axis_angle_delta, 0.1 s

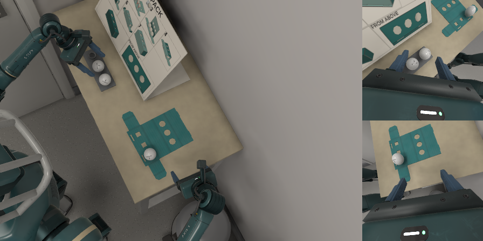R 460 -264 86, 25 59 -77, 92 -39 -1, 88. L 506 213 103, 22 -62 -76, -94 -35 1, 70. Base. Camera 181 -340 1478, 27 14 -95, 68 -73 8

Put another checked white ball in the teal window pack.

right position: 0.0 0.0 0.0
left position: 0.7 2.6 -0.9; rotation: 0.00 0.00 1.00 2.5
base: 0.0 0.0 0.0
